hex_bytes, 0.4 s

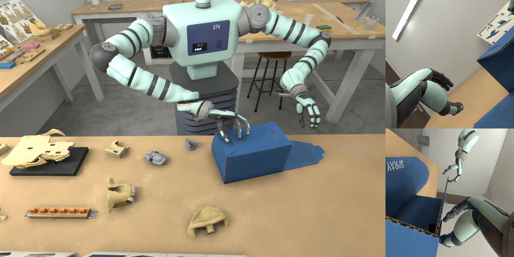R 120 498 499, 36 53 -77, 92 -31 22, 35, tips 4 11 104, 17 46 105, 3 71 105. L 382 521 573, 5 76 -65, -15 65 75, 40, tips 13 -14 104, 18 -66 105, 4 -66 105. Base. Camera 655, -3 67 74, 100 4 0

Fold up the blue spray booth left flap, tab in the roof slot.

8008008008008008008A98008008008008008008008008005558BE9C129F717798820800800800800800800800800800800800800
